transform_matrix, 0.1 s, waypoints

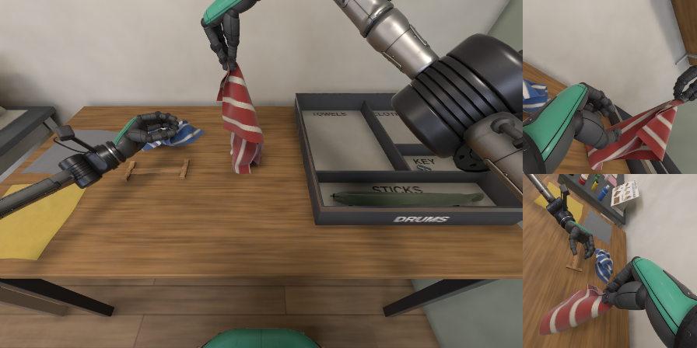R 601 72 361, 8 -3 -100, 30 95 0, 0, tips 13 39 126, 17 52 126, 2 49 127, -12 47 122, -28 49 109. L 578 233 215, 18 -98 -3, -97 -17 -17, 29, tips 15 -25 124, 21 -69 126, 4 -69 126, -13 -70 121, -27 -72 109. Base. Head 0 43. Camera 119 0 537, 67 0 -74, 0 -100 0
right matrix: -0.949 0.305 0.085 0.601 0.303 0.952 -0.028 0.072 -0.089 -0.001 -0.996 0.361; gripper: 0.000; thumb: 0.013 0.039 0.126; index: 0.017 0.052 0.126; middle: 0.002 0.049 0.127; ring: -0.012 0.047 0.122; little: -0.028 0.049 0.109
left matrix: -0.166 -0.970 0.177 0.578 -0.060 -0.169 -0.984 0.233 0.984 -0.174 -0.030 0.215; gripper: 0.029; thumb: 0.015 -0.025 0.124; index: 0.021 -0.069 0.126; middle: 0.004 -0.069 0.126; ring: -0.013 -0.070 0.121; little: -0.027 -0.072 0.109
base: 0.000 0.000 0.000
head: -0.001 0.749

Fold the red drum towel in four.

right matrix: -0.949 0.300 0.095 0.601 0.299 0.954 -0.029 0.071 -0.099 0.001 -0.995 0.361; gripper: 0.001; thumb: 0.017 0.068 0.115; index: 0.019 0.036 0.120; middle: 0.004 0.040 0.122
left matrix: -0.132 -0.983 0.124 0.585 -0.036 -0.120 -0.992 0.205 0.991 -0.136 -0.020 0.215; thumb: 0.015 -0.024 0.124; index: 0.021 -0.070 0.126
base: 0.000 0.000 -0.001
head: 0.004 0.749
